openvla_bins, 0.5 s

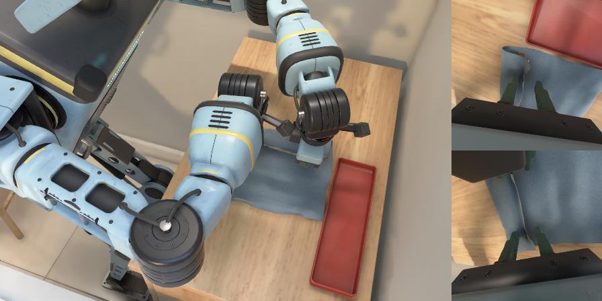R 67 -21 938, 19 40 90, -27 90 -34, 35. L 176 7 914, 3 36 93, -27 90 -34, 35. Base. Camera 771, -1 -61 -79

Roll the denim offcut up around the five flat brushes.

121 145 112 91 123 132 80 123 146 114 92 124 132 80 128 128 128
